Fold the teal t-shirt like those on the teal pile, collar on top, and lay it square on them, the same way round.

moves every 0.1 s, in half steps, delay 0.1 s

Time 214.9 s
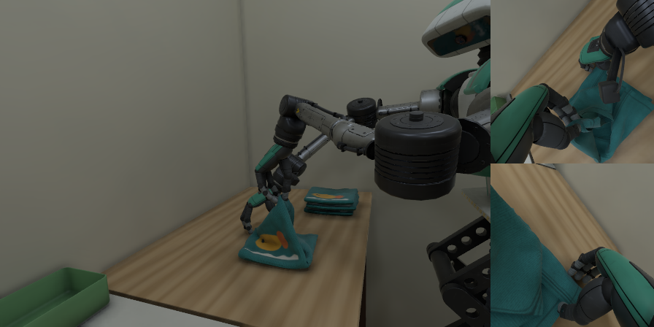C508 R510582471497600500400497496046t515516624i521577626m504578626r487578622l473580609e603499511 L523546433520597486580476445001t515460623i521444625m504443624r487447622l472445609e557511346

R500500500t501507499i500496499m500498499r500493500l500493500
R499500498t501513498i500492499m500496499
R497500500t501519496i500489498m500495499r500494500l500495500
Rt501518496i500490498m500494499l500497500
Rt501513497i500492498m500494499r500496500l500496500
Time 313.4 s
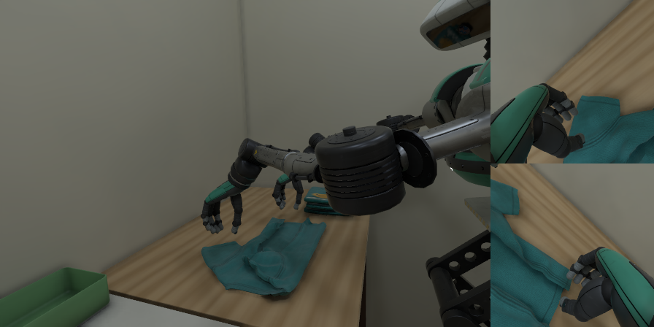C508 R534569488500600500406500534030t514524624i521570625m504570625r487570622l472572609e633515520 L486566437501600498583498445030t515476624i521431626m504431626r487430622l472429610e538514345

R486506505500504497500 L478504524500532500500
R486508505 L478506524500528500500
R490508503500504500500 L479508522499528498500
R491508504500504500500 L481512521499528498500
R491508501500504500500 L482514520500528500500
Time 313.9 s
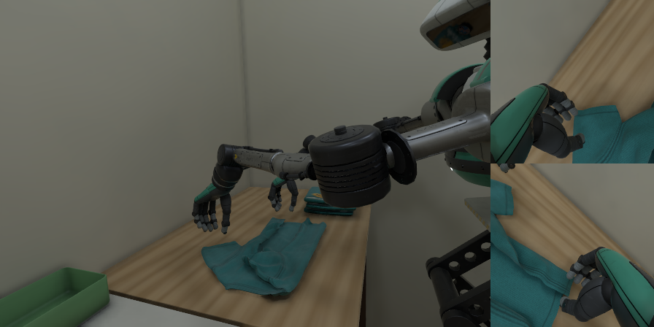C508 R530571489501600500407501537030t514524624i521570625m504570625r487570622l472572609e629516518 L480568444502600497564496424030t515476624i521431626m504431626r487430622l472429610e538514354

R493510500500504500500 L483516517499526498500
R494510502499504498500 L486516515497526500500
R495512504499504498500 L488516514497526500500
R497512502 L489518513500526500500
R497512500500502500500 L493518510500524500500
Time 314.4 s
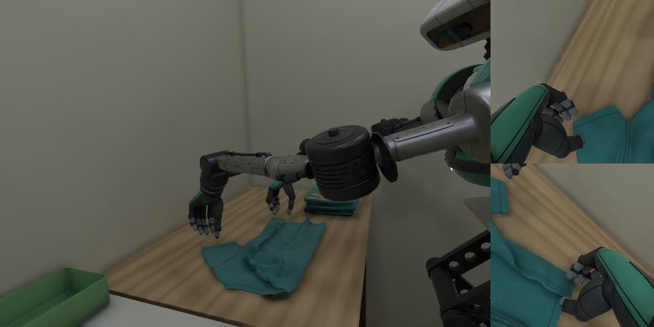C508 R529574490502600500409502540030t514524624i521570625m504570625r487570622l472572609e628518517 L476573448502600495543494410030t515476624i521431626m504431626r487430622l472429610e540515366

R497512500 L495518506498516501500
R498514501 L496518505498508501500
R501514502 L497520502500506500500
R502512499e498498501 L498520501500504500500
R500512500 L498516501500504500500
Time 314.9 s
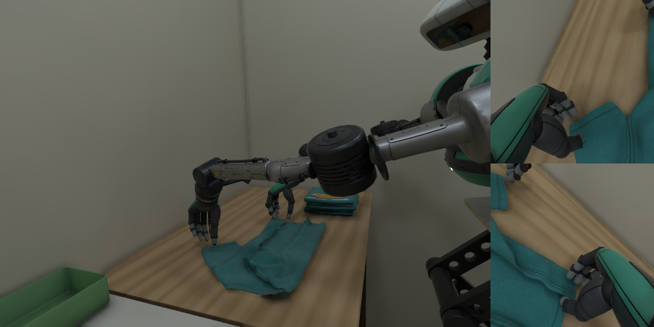C508 R528578490502600500409502541030t514524624i521570625m504570625r487570622l472572609e627519516 L475578449502600494534494406030t515476624i521431626m504431626r487430622l472429610e542516373

R500510500 L498516501500504500500
R502510499 L500512503501504502500
R500510500 L500512500
R500506500 L500506500500502500500
hold
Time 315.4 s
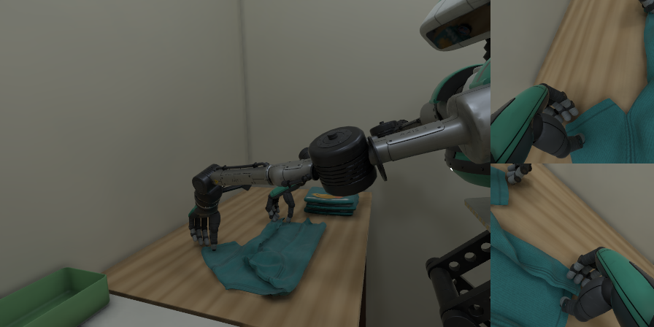C508 R528581490502600500409502541030t514524624i521570625m504570625r487570622l472572609e627520516 L475582449501600494531494405030t515476624i521431626m504431626r487430622l472429610e543517377

hold
L500500497
hold
hold
hold
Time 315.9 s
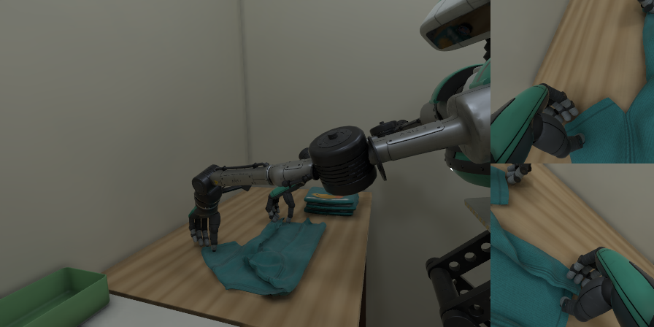C508 R528581490502600500409502541030t514524624i521570625m504570625r487570622l472572609e627520516 L475582449501600494531494405030t515476624i521431626m504431626r487430622l472429610e543517377

R500502500 L500502500
R500504500498502501500 L500504500499498498500
R502504499 L501504502
R500504500 L501504502
R500506500
R500506500 L502504499m500499500
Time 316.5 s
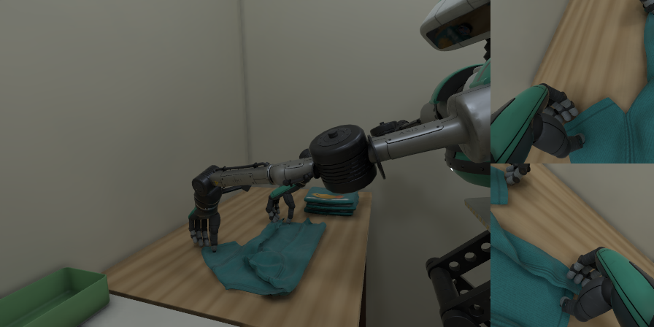C508 R528582490502600499409502542030t514524624i521570625m504570625r487570622l472572609e627520516 L475582449502600494532494406030t515476624i521431625m504431625r487430622l472429610e544516379

R500506500 L502506499
Rt501502500i500498500m500498500r500498500l500498500 Lt500498500i500501500m500501500r500502500l500502500
Rt501506499i500499500m500500501r500495500l500495500 Lt501494499i500502500r500507500l500506500
R500506500t502514497i500495499m500498500 L500506497t501488497i500505499m500504499
Rt502520494i500491498m500496499 L502506496t502481495i500509498m500505498
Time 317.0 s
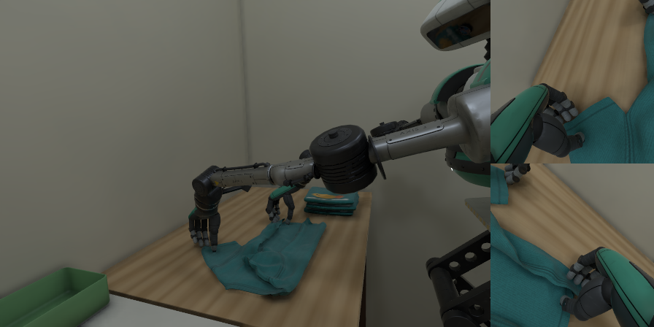C508 R528582490501600499409501542022t515530623i521568625m504568624r487566622l472568609e627520516 L475582449502600494532494406023t515471624i521432625m504433625r487435622l472433610e544516379

Rt502518494i500490498m500496499r500498500l500498500 Lt502482494i500511497m500506498l501502500
R500504500t501512496m500496499r500498500l500498500 L502504496t501487496r500502500l501502500
R500504500i500495499m500497500r500497500l500497500 L502502496i500505499m500504500r500502500l500503500
R500504500t500504499i499495499m500497500r500497500 L502504496t500495499i499505499m500503500r500503500
R499504498t500505499l501497500 Lm500503500r500503500l500503500
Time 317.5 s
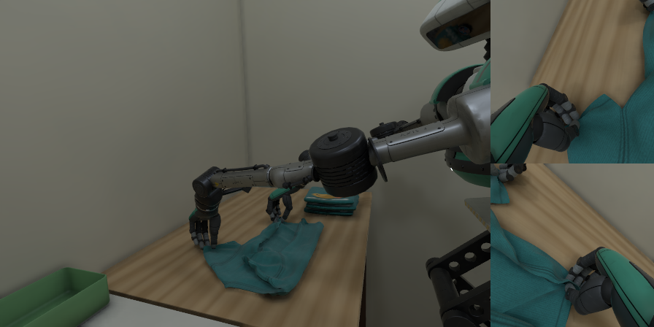C508 R528582490501600499409502542001t517545619i521560624m504562623r487562622l472564609e627520516 L475583449502600494532494406000t517455619i521440623m504439624r487439622l472437610e543517377

R499506498i500494498m500497500r500498500 L500504497t500494498i499506498m500503499r500503500l500503500
Rt500506498i500494498r500498500l500498500 L499506496i500507499
R498506501i500493498m500497500r500498500l500498500 L499506496t501493498m500503500r500502500l500502500
Rt501507498r500498500 L501506494i500508498
Lm500503500r500502500l500502500
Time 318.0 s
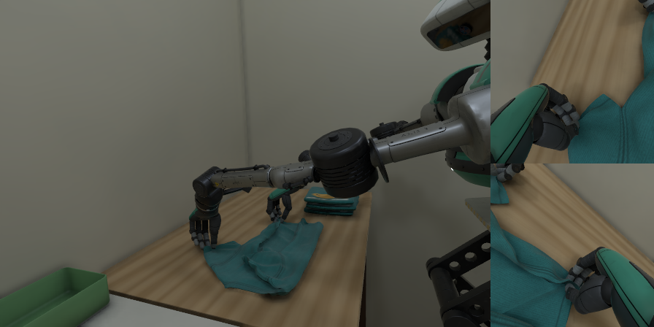C508 R527582490501600499409502542000t516545620i521560624m504560623r487559622l472561609e626521516 L475583448502600494532494405000t516454620i521441624m504442624r487442622l472440610e543518375

R500506500i500493498m501497500r500499500l500499500 L501508494t501492497i500509497m500503499r500503500l500502500
Rt501508497i500492498r500499500l500498500 Lm500503499l500502500
hold
R500506500t500509496i499491497m500497499r500498500 L500506497t501491496i499510497m500503499l500501500
Rl500499500
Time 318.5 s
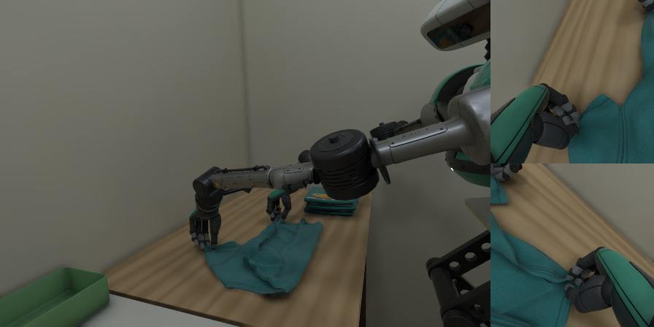C508 R527582490501600499409501542000t517545621i521559625m504559624r487558622l472559609e626520516 L476583448502600494532494405000t516454620i521442624m504443624r487445622l472443610e543518374

Lr500501500
Lm501503499l501501500
R500506500 Lt501490496
hold
Lm500503499
L498500497
R500504500m500497499 L498494494i500510497m500504499l500501500
L498486494500498500500r500501500
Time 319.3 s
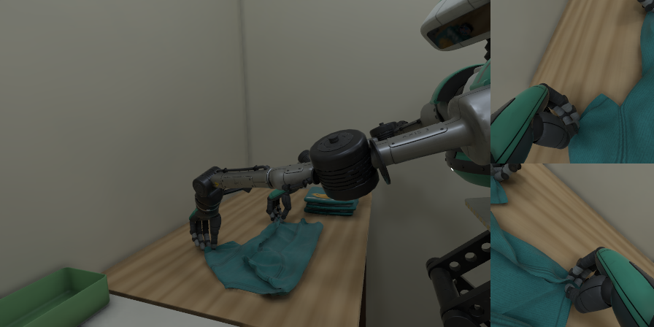C508 R527582490501600499409502542000t516545620i520559625m504559623r487556622l472558609e626520515 L475582447502600494532493406000t516454621i521442625m504444624r487446622l473444610e542518373

R500502500 L498480494501496502500t501489496i499510497
Rm500497500 L498476494501496502500i499510497
R500500500 L498476494500496500500m500504498r500501500l500501500
R500498500t501510496l500499500 L500474493500492500500t502488495i499511496r500501500
Ri500490497m500497499r500499500 L503474490500488500500l500501500
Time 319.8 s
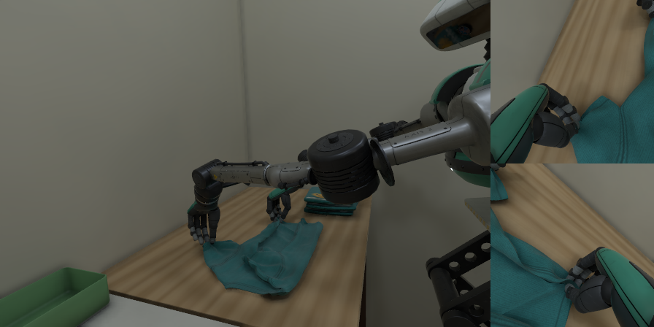C508 R527582490502600499409502542000t516545621i520559625m504558624r487556622l472558609e626520516 L475576445502600494537494407000t516452621i521446624m504445624r487447622l473446610e540517366

R500498500 L506474488502486499500m500504499r500501500
R500496500m500496499 L508472487502486499500l500501500
R500494500 L511472485500486500500
R500494500502498499500t501511496r500499500l500499500 L514472485501486502500t502491496i500509497r500501500
L514472485501484502500m500502499
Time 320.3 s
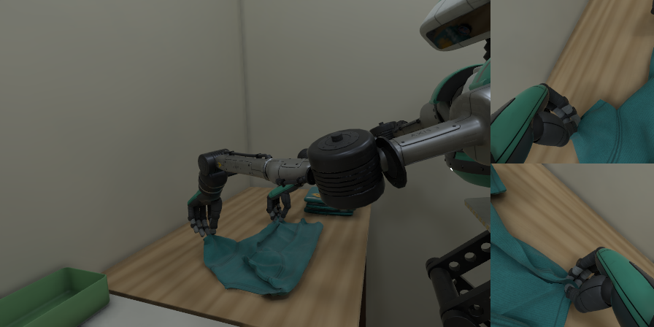C508 R527581490502600499409502541000t517545621i521559625m504557624r487555622l472557609e626520516 L477569442502600496549495413000t515451620i521445624m504448624r487449622l473447610e538516355

R500496500500500500500i499489496 L515474484500484500500
R501496502t501511495m501496498r500499500l500499500 L517474483502484499500t502490496l500501500
R500494503 L517476483502482499500i499509496m500502499e499488464
L517478483501482502500r500501500
R500496500i500488496 L520480483501482502500m500503499
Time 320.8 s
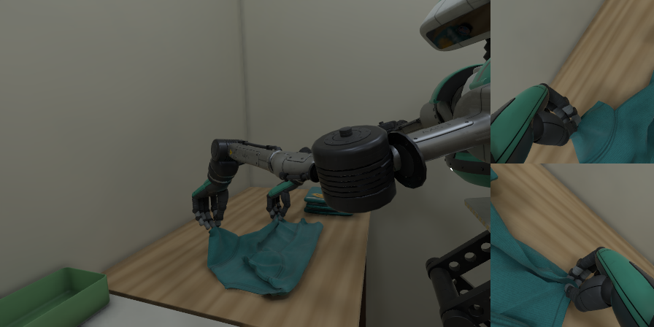C508 R527580491502600499409502541000t516546621i520560625m504557625r487554622l472556609e626520516 L482562437501600497563497422000t515451621i521446625m504448624r487449622l473448610e538514346

R500496500 L520482483500482500500
L521484485500482500500
R500496500 L521486488501484502500
L518488487501486502500l500501500
R500496500 L516488488500486500500
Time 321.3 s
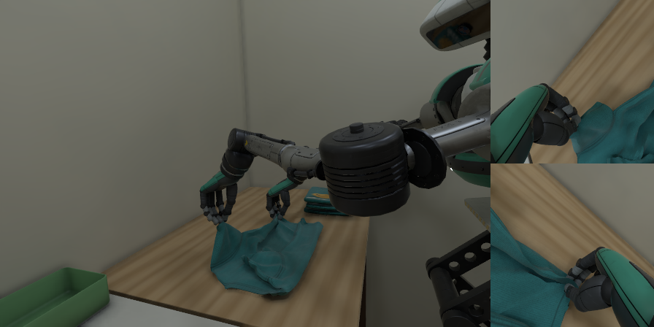C508 R527579491502600499409502541000t517546621i521560625m504557624r487554622l472556609e626519516 L487558433500600499574499433000t515451621i521446625m504448624r487450622l472448610e538513339

L515488489500488500500
L514490492501490502500
R500498500 L511492492500490500500
L508496494
hold
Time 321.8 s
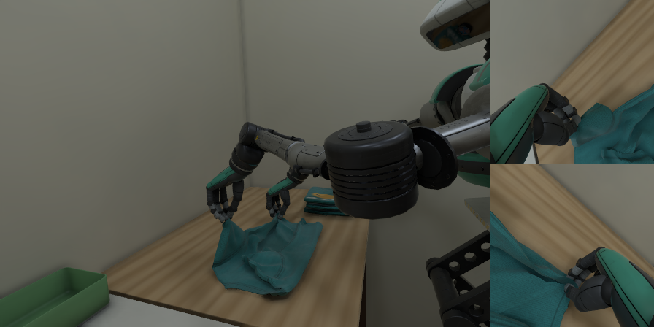C508 R527579491502600499409502541000t517546621i521560625m504557624r487554622l472556609e626519516 L490556431500600499580499440000t515451621i521446625m504448624r487450622l472449610e539513336

hold
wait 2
L500498500
L497494500
L497488500501498502500
R501500502 L499484498501496502500
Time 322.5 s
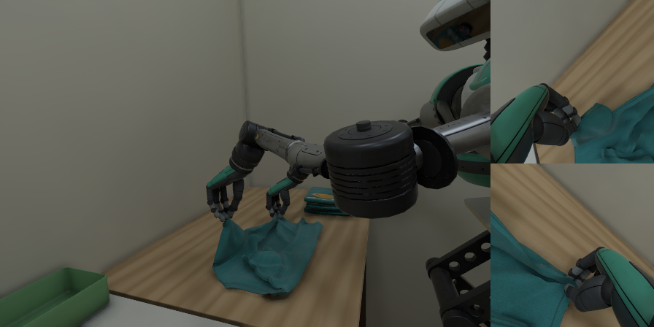C508 R527579491502600499409502541000t517546621i521560625m504557624r487554622l472556609e626519516 L490555431500600499580500441000t515451621i521446625m504448624r487450622l472449610e538512336

L500484497502496499500
L502486496502496499500
R502500499 L504486495501494502500
L509488491500492500500
L515490489500490500500
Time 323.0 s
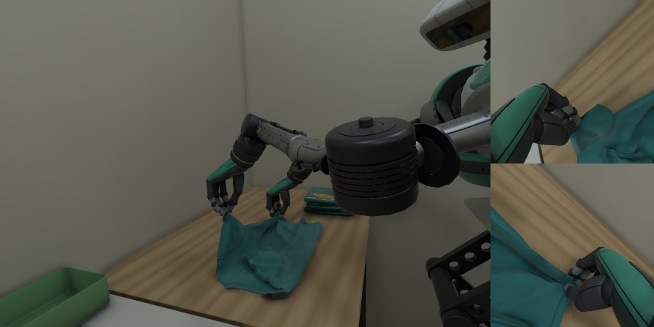C508 R527579491502600499409502541000t517546621i521560625m504557624r487554622l472556609e626519516 L491551430500600500584500445000t515451621i521446625m504448624r487450622l472449610e538511335

R500502500 L517494490500488500500
L521496488500488500500e502494489
R502502499 L523498488500488500500e502494489
R503500500 L523502488500488500500e503498490
L522506489499488498500
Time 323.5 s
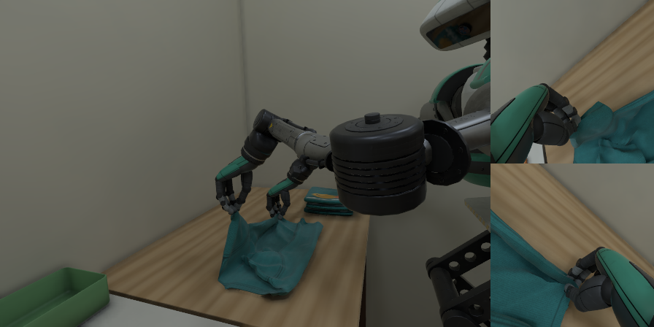C508 R527580491502600499409502541000t517546621i521560625m504557624r487554622l472556609e626519516 L496550426499600501589501455000t515451621i521446625m504448624r487450622l472449610e539511332

L520506490499488498500
R502502499 L520506490500490500500
L520508490500490500500
L520510490500490500500
L519510491499492498500
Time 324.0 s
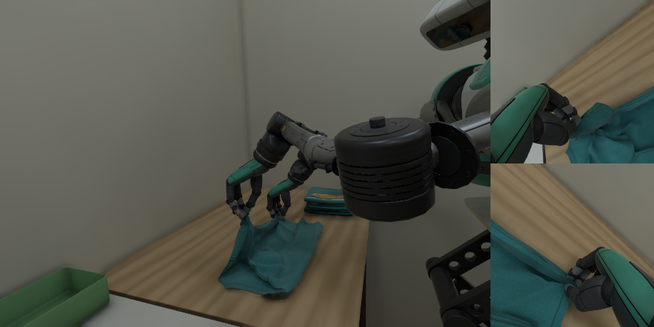C508 R527580491502600499409502541000t517546621i521560625m504557624r487554622l472556609e627519516 L502552424500600501593501464000t515451621i521446625m504448624r487450622l472449610e540512330

R501500502 L516512491499492498500
L516512491500492500500
L515510494500494500500
R502500499 L514510495500494500500
L513510493500494500500
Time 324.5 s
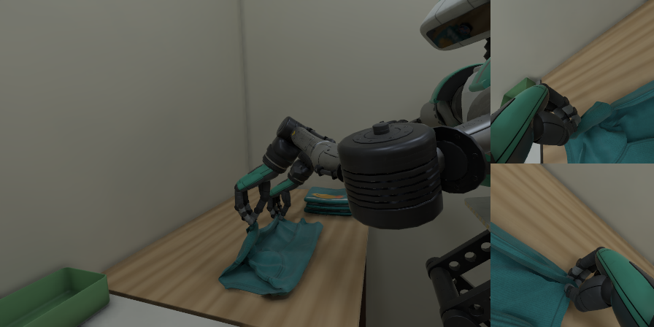C508 R528580491502600499409502541000t517546621i521560625m504557624r487554622l472556609e627519516 L506555422500600501596500471000t515451621i521446625m504448624r487450622l472449610e541514329

R500502500 L511510495500494500500
L509508496
R502500499 L509506496497496500500
hold
hold
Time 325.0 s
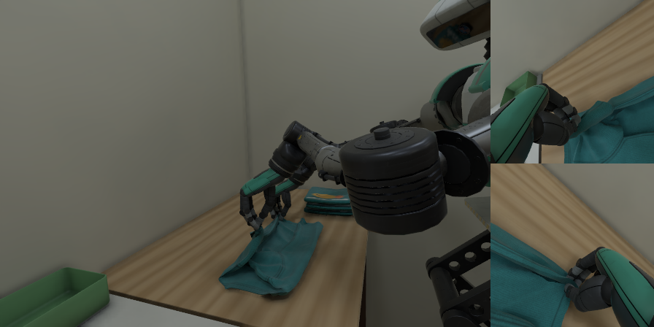C508 R528580491502600499409502541000t517546621i521560625m504557624r487554622l472556609e627519516 L508558420500600500597500475000t515451621i521446625m504448624r487450622l472449610e541515329

hold
hold
L502504499503502500500
L503510500
R501500502 L503512500500504500500
L503514500500506500500
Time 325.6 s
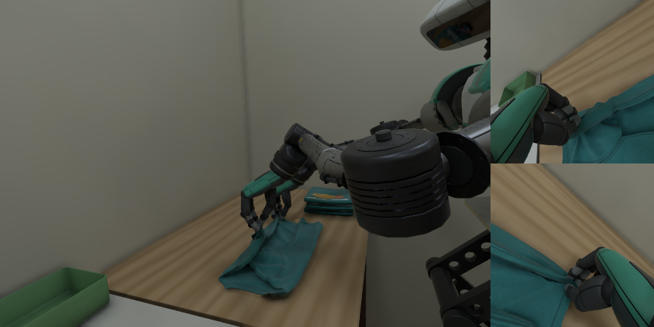C508 R528580491502600499409502541000t517546621i521560625m504557624r487554622l472556609e627519516 L509559421500600500596500473000t515451621i521446625m504448624r487450622l472449610e542515328

L503516498500506500500
R502500499501500502500 L504518499500506500500
L504520499500506500500
L506522498500508500500
R501500502 L508522497500508500500
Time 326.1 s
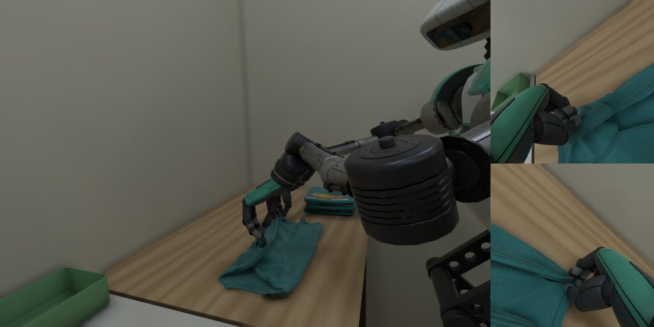C508 R528580491501600500409501541000t517546621i521560625m504557624r487554622l472556609e627520516 L510565420500600500594500467000t515451621i521446625m504448624r487450622l472449610e543517326

L508520497500506500500e503498490
L509518496500506500500e503498490
R502502499 L509518496500506500500
L509520496500506500500
L509520496500506500500
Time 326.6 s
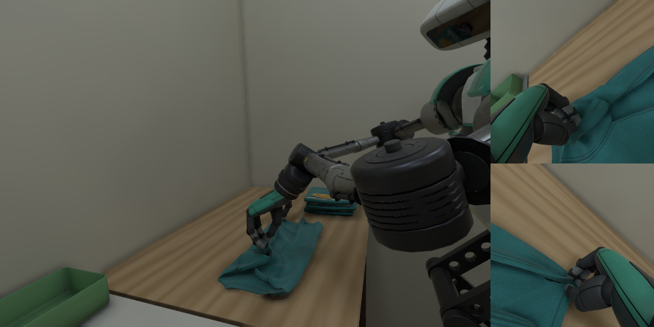C508 R528581491501600500409501541000t517546621i521560625m504557624r487554622l472556609e628520516 L512570419500600500592500461000t515451621i521446625m504449624r487450622l472449610e544518324

R500500500 L509518496500506500500
L509516496500506500500
R501502502 L509514496500504500500
L508514497500504500500
L508512497
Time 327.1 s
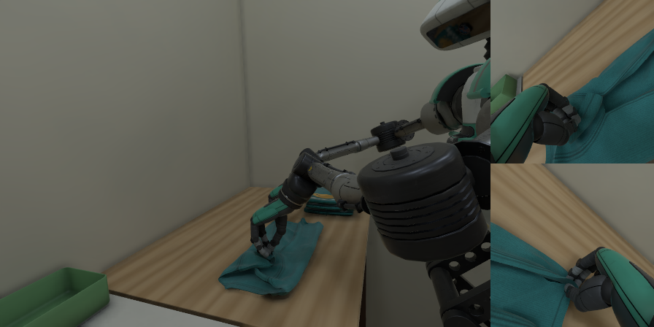C508 R528581491501600500409501541000t517546621i521560625m504557624r487554622l472556609e628520516 L514575418500600500590500457000t515451621i521446625m504449624r487450622l472449610e545519322

R502500499 L506510498500502500500
L503506498
hold
L500498500
hold
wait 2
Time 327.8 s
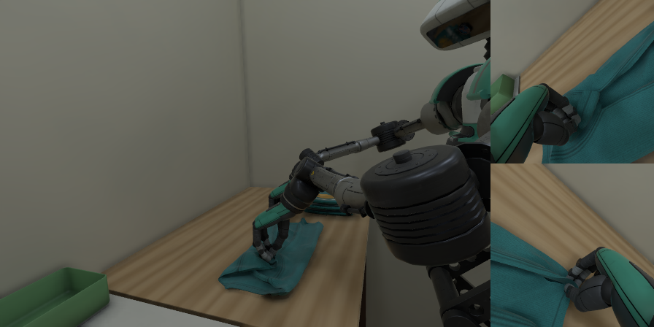C508 R528581491501600500409501541000t517546621i521560625m504557624r487554622l472556609e628520516 L515576418500600500590500456000t515451621i521446625m504449624r487450622l472449610e546520322

R499500498498500501500 L497502502500502500500
R499502498 L495506504
L496506505
R500502500 L496504505
Rt500506498i499491497m500497499r500501500l500501500 L497502502t502495498i499506498m501500500r500498500l500498500
Rt499495501i500497499m500501500r500505500l500505500 Lt501505502i499501500m500497501r500494500l500495500
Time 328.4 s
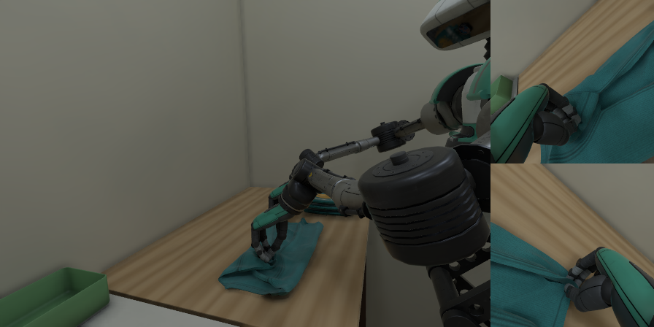C508 R528582491501600499409501541000t517546621i521559625m504557624r487554622l472556609e628520516 L514577419500600500589500455000t515451621i521446625m504449624r487450622l472449610e545520323

Rt498486503i500503500m500505501r500509500l500507500 L502500499t500516504i500493501m500490502r500489500l500489500
R502500499i500501500m500504501r500506500 L503500498t500513503i500497500m500494501r500494500l500494500
Rt499483503i500509501m500509501r500509500l500508500 L505498496t500514502i500492500m500491501r500491500l501493499
R502500499t500494501i500503500m500505500r500503500l500504500 L505494496t500504500i500498500m500499500r500498500l500497500
R503498498t500493500i500508500m499510500r500507500l500508500 L503492498t500507500i500494500m500494500r500493500l500492500
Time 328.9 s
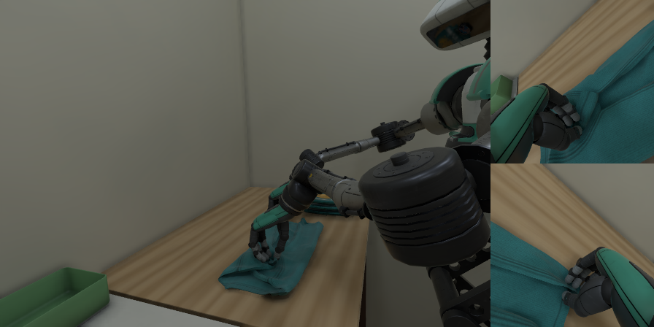C508 R528582491501600499409501541019t515529625i521564626m504563625r487564621l472565609e628520516 L515577419500600500589500455012t515466624i521440625m504439625r487439622l473439609e546520322

R503496498t500500499i500502500m499505501r500501500l500502500 L503490500t500505500i500495500
R502492499t500495500i500506500m499509501r500506500l500506500 L500488500i500496500
R504486499i500503500m500503500 L498484501m500498500
R504478499m501501500 L497480502
R503472498500498500500t500499500m501497500r500501500 L495476506t500499500i500501500m500501500r500501500l500501500
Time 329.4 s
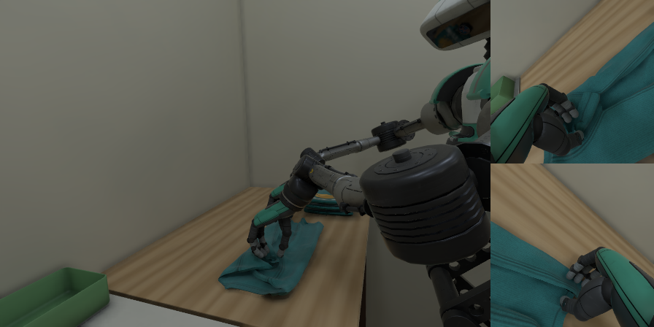C508 R529580490501600499409501541032t515524625i521570625m503572625r487571622l472572609e629519517 L515574419500600500589500455022t515472624i521435625m504435625r487434622l473432609e545519322

R503466500501492502500 L490474510m500501500
R502460503501484502500 L487474512t500498500i500502500m500502500r500502500l500502500
R501456509501476502500 L486474515t501496499m500501500e489488515
R501458512501472502500 L487476517t500499500e487488517
R499472508498482501500 L491486511
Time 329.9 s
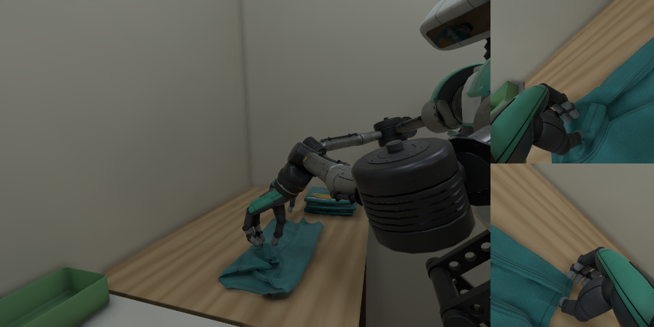C508 R530570492500600500404500528031t515524624i521570625m504570626r487571622l472573609e632515520 L512567422500600500589500455018t515469624i521436625m504436625r487436622l472434609e543516326

R500490503
hold
hold
L502502506501500502500t500502500i500499500m500499500r500499500l500499500
L502504516501498502500t500503500i500497500m500497500r500497500l500497500
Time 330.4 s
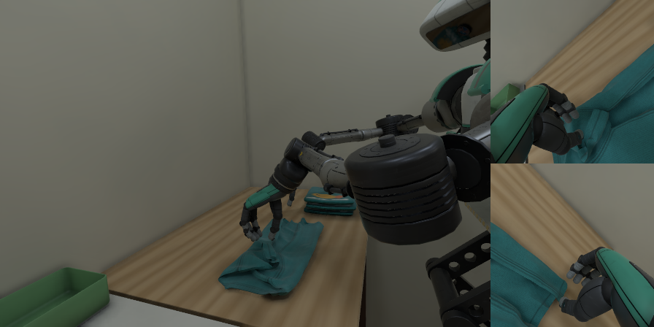C508 R530567492499600499403500523031t515524624i521570625m504570626r487571622l472573609e633514520 L511566423500600500589500455019t515470624i521437625m504436625r487436622l472434609e542517326

L501506522501498502500
L501506522501498504500t500503500i500497500m500497500r500497500l500497500
L502508523501496504500t500503500i500497500m500497500r500497500l500497500
L502510526502496503500
L502512526502496503500t500504500i500496500m500496500r500496500l500496500
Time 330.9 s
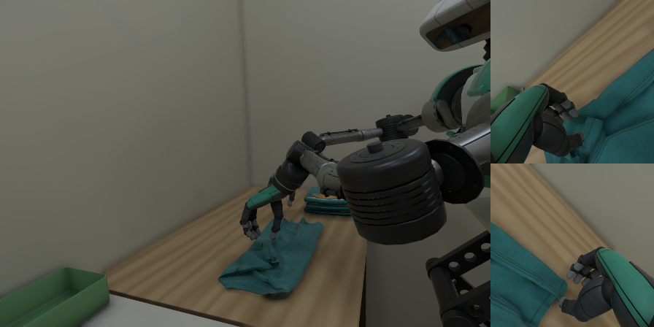C508 R530567492499600499403500523031t515524624i521570625m504570626r487571622l472573609e633514520 L511568429497600501590503457027t515474624i521432625m504432625r487431622l472430609e541519333

L500514524501496504500m500498500
L502518520501496504500t500504500i500496500m500497500r500496500l500496500
L502522516m500498500r500498500
L501524512502498503500t500503500i500497500m500497500r500498500l500497500
L503524510m500497500r500498500
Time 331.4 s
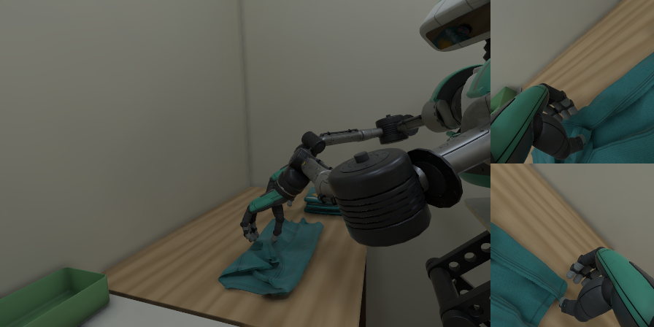C508 R530567492499600499403500523031t515524624i521570625m504570626r487571622l472573609e633514520 L511573435494600502592506460036t515479624i521427625m504428625r487427622l472425609e541523338

L503524508501498502500t501502500i500498500l500498500
L501522504t501502500i500498500m500498500r500498500l500498500
L500520503501498502500e502502506
L501516502
L501508502t500501500
